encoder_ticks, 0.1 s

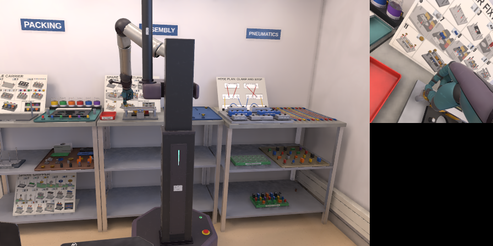R joints -66 60 -31 101 78 -4 -24, 499 299 89, 0 0 -100, 100 -1 0, 0, tips 24 49 115, 15 68 126, 7 43 70, -10 41 64, -21 39 57. Torso joints 837. Base. Camera -1489 187 472, 96 -15 -25, -15 -99 3
1303,2734,1697,3198,2941,2008,1779,0,24,49,115,15,68,126,7,43,70,-10,41,64,-21,39,57,837,0,0,2048

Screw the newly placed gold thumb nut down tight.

1303,2738,1701,3202,2940,2011,1777,31,11,11,124,14,73,127,7,43,72,-10,41,65,-21,39,60,837,0,0,2048
